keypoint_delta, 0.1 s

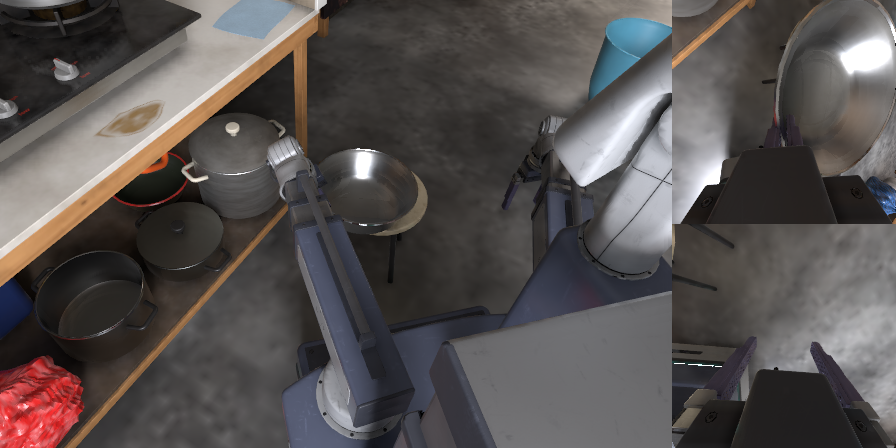R 523 946 866, 0 100 0, 97 0 24, 80. L 8 924 817, 35 91 23, 85 -41 34, 7. Camera 1155, 3 77 63, 100 -4 0

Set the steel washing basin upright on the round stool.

R500500500 L518498529497502499508497503
